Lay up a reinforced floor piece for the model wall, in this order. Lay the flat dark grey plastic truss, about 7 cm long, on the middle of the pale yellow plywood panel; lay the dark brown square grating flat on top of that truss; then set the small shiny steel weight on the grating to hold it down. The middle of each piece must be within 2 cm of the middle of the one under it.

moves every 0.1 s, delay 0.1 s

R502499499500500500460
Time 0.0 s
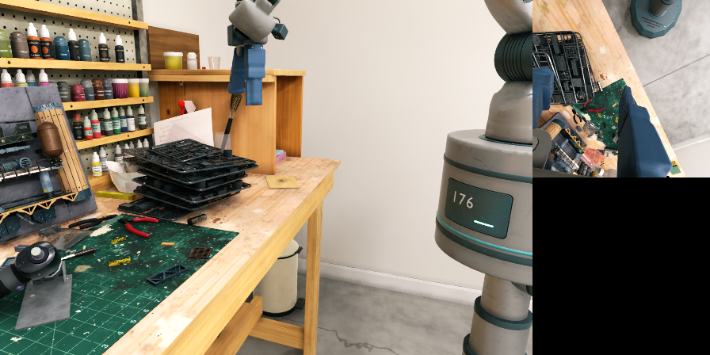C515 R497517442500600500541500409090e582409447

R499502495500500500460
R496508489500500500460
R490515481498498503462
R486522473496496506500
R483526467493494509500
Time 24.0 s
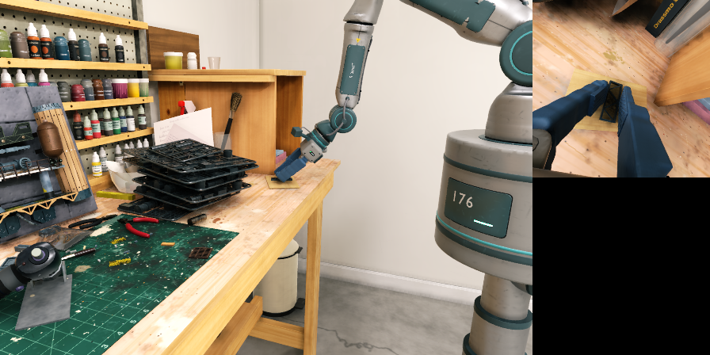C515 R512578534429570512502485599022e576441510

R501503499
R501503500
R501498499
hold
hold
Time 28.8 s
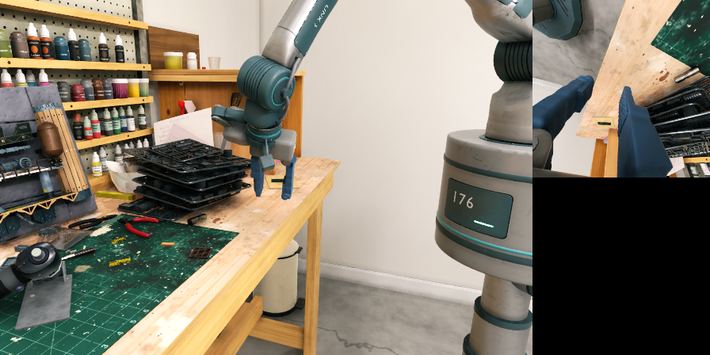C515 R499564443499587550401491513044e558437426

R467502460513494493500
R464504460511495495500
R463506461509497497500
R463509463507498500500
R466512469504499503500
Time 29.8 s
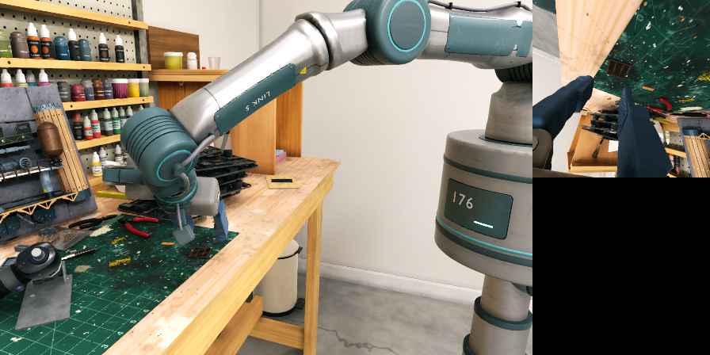C515 R470574413500574567400496504044e549487407

hold
hold
hold
hold
R502499502
R502499503
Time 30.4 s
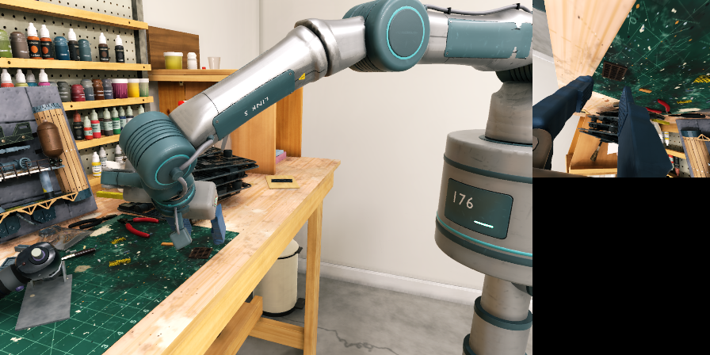C515 R469574413499574567400495504044e549487407

hold
hold
hold
R502499501
R501501501
R501503500500501500500
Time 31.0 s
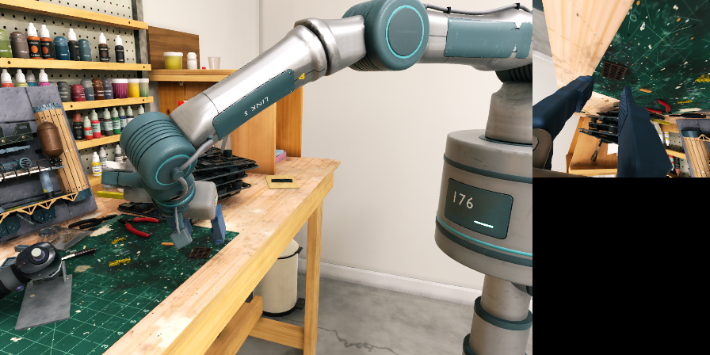C515 R469574414499574567400495504044e549488407

R501504500
R501504500500501501500
R502504500500501501500
R502504500
R502503500
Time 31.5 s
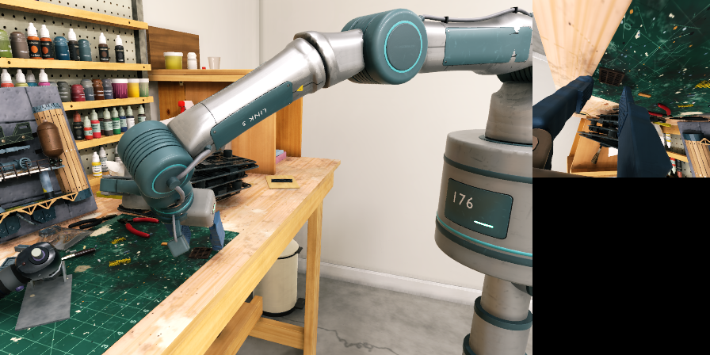C515 R469577413500574567400494506044e549493407

R502503501
R502503501
R502503501
R503503501
R503498501
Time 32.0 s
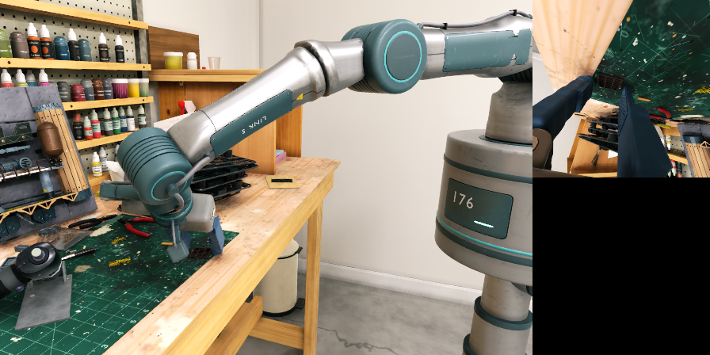C515 R469579413500574567400494506044e549496407

hold
hold
hold
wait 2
R505498501
R509498500
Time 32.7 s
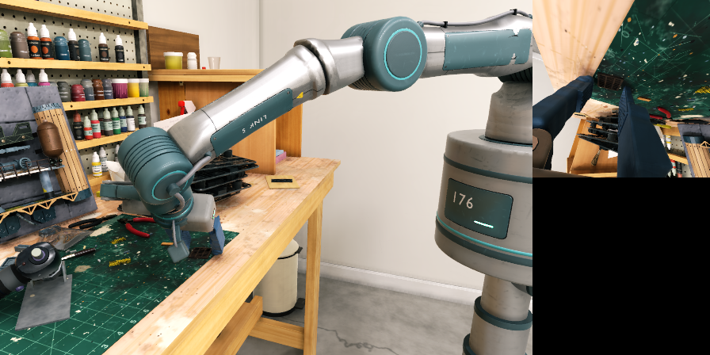C515 R469579413500574567400494506044e549494407

R513498499
R514498499500500500492
R510499500500500502500
R505499500500500505500
R503499501500500506500
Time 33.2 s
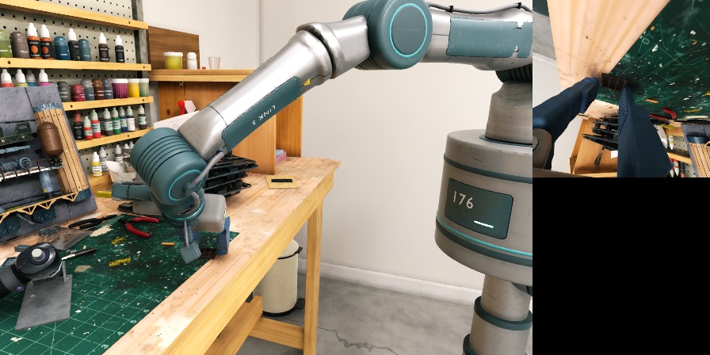C515 R473579413498574567400492506036e550484406

R502499501500500506500
R502499501
R501499501500500502500
hold
hold
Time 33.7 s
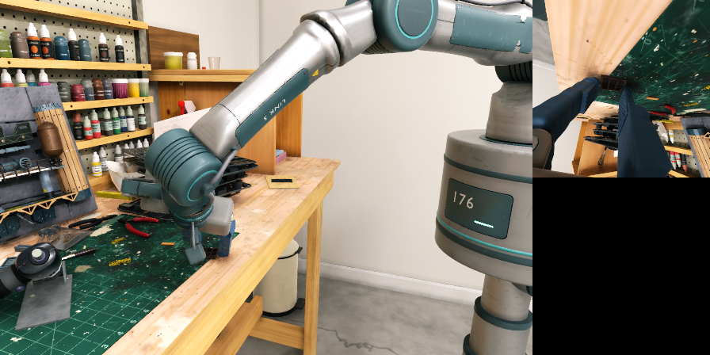C515 R473579413493574567401485506036e550480405

R501500501500500500493
R501500501500500501500
hold
hold
R501500501
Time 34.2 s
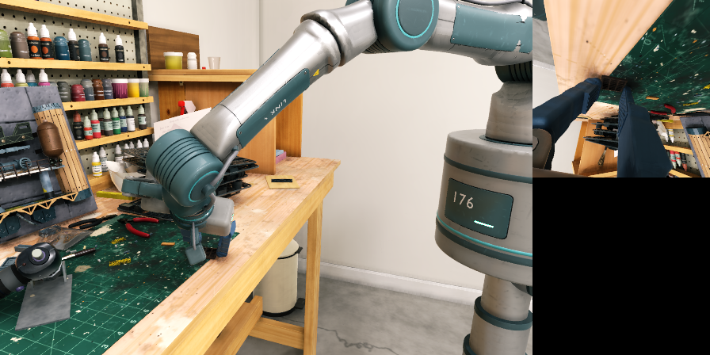C515 R474579413493573568401485506032e550480405

hold
R501498501
R501495501
R501490501
R502486500
R502483501
R502483501
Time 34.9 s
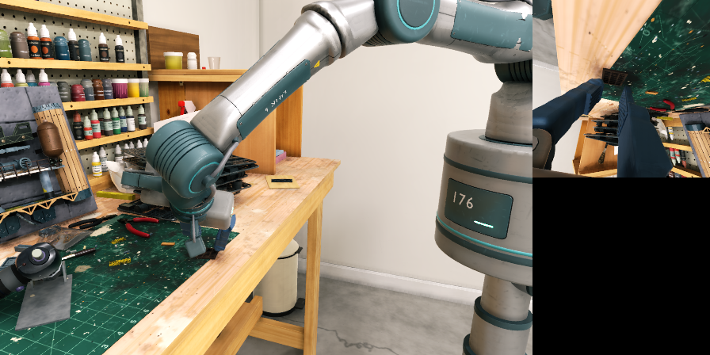C515 R474575413492573567401485505029e551476405

R501502501
hold
hold
hold
hold
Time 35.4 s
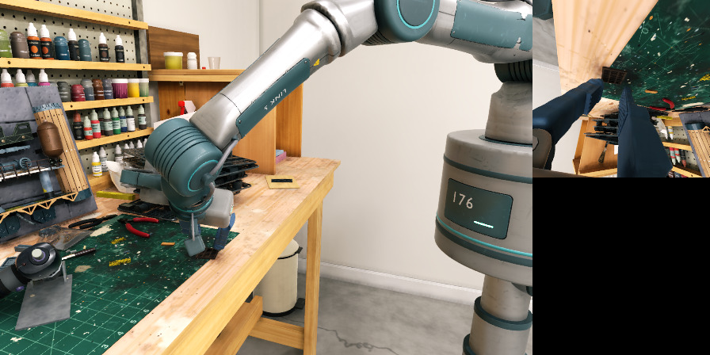C515 R473575413492573567401485506029e551477405

R501499500500500500513
R499500499500500497500
R498501499500501495500
R499503500499501494500
R501503501499500493500
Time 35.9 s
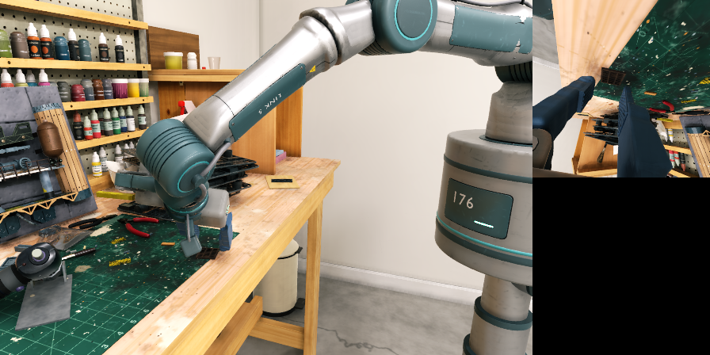C515 R473576412496574568401489506042e550481405

R502503501
R502503501
R501503500
R502503500
R502504501
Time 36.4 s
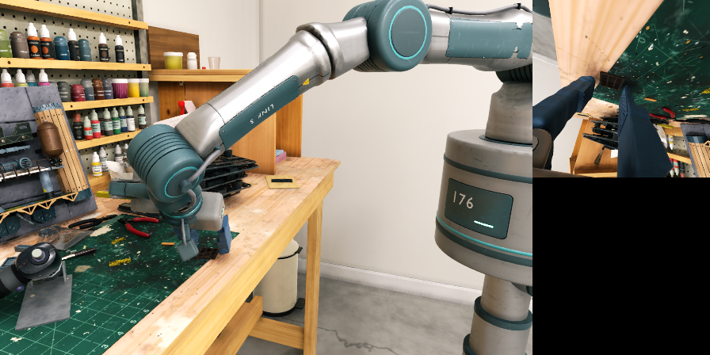C515 R472579412500574567400495506042e549488406

R502503501
R502498501
hold
hold
hold
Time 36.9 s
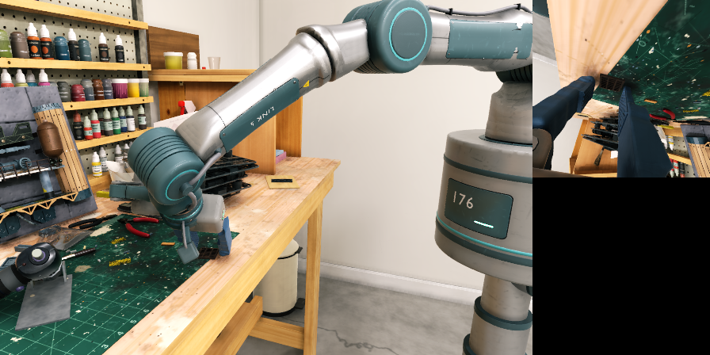C515 R473579412500574567400495506042e549488406

hold
hold
R505499500
R509498500
R515498499
R518498499
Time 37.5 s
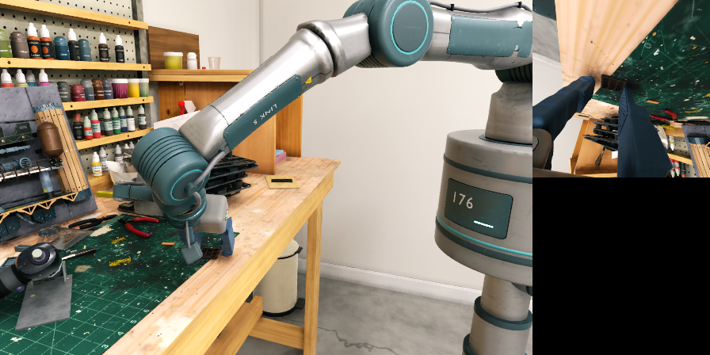C515 R475579412500574567400494506042e550484405

R519498499
R518499499
R515500499
R513500499
R515500499
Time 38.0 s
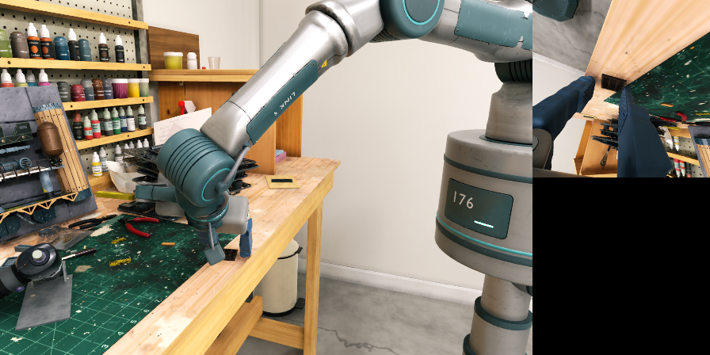C515 R483579411500574567400494506042e552475404

R517499499
R517499499
R515498499
R509499500500500504500
R504499500501500509494
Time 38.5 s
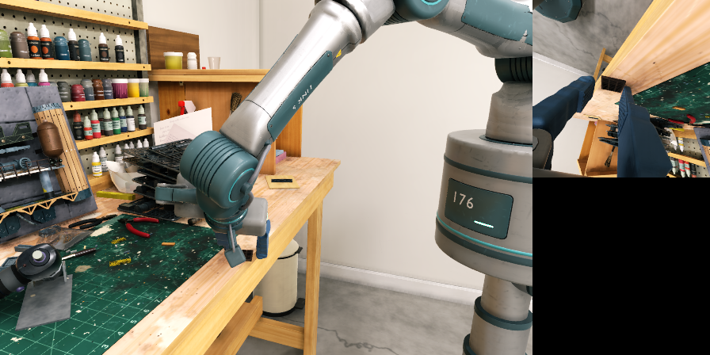C515 R490579410498574567400492506042e554469402

R502499500501500512500
R502499500501500511500
R502499500500500507500
hold
R501499501
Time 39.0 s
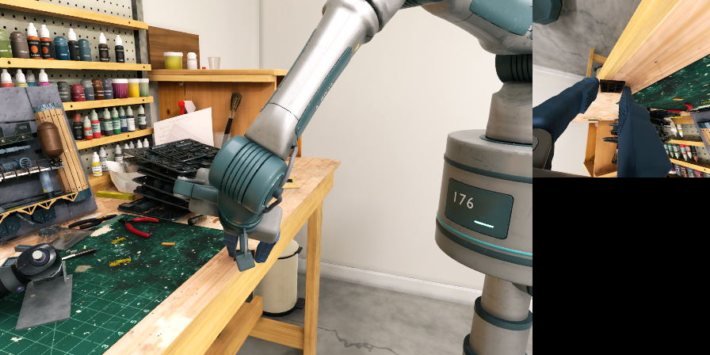C515 R490579410487573568403478506036e556465400

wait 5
R500499501
hold
hold
hold
R501500501500500501493
R501500501500500502500
hold
hold
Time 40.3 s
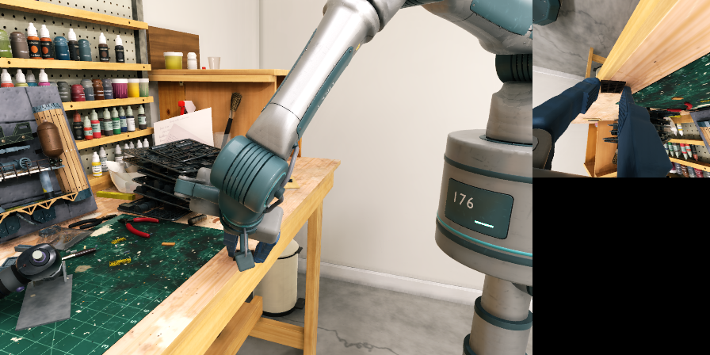C515 R490579410486572568403476506033e556465400

hold
R501499502500500500495
R501497502
R501495502
R499489501
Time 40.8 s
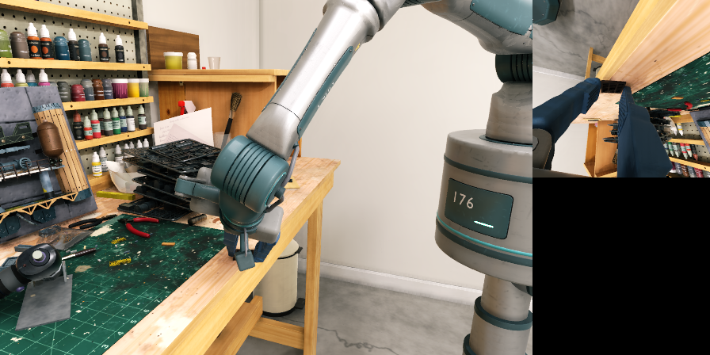C515 R490579410486572568403476506033e557464401

R498485502
R493482504
R490483505
R492489504
R497495502
